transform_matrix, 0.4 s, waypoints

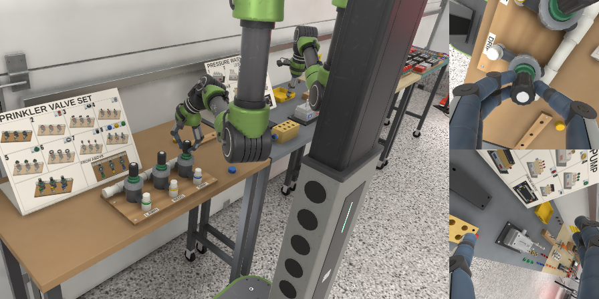R 389 -486 261, 53 -46 -71, 53 -47 70, 126, tips 0 -75 146, 12 74 147, -12 74 147. L 382 102 129, -2 0 -100, 93 38 -1, 21, tips 0 20 145, 12 -18 146, -12 -19 146. Camera -433 893 792, 55 -67 -50, -73 -67 11
right matrix: 0.656 0.535 0.533 0.389 0.755 -0.466 -0.461 -0.486 0.002 0.705 -0.709 0.261; gripper: 0.126; thumb: 0.000 -0.075 0.146; index: 0.012 0.074 0.147; middle: -0.012 0.074 0.147
left matrix: -0.377 0.926 -0.017 0.382 0.926 0.377 0.003 0.102 0.009 -0.014 -1.000 0.129; gripper: 0.021; thumb: 0.000 0.020 0.145; index: 0.012 -0.018 0.146; middle: -0.012 -0.019 0.146

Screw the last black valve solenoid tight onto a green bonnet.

right matrix: 0.656 0.534 0.534 0.389 0.755 -0.467 -0.461 -0.486 0.003 0.705 -0.709 0.261
left matrix: 0.176 0.984 -0.001 0.381 0.984 -0.176 0.007 0.103 0.006 -0.002 -1.000 0.130; gripper: 0.006; thumb: 0.000 0.012 0.142; index: 0.012 -0.014 0.145; middle: -0.012 -0.013 0.144
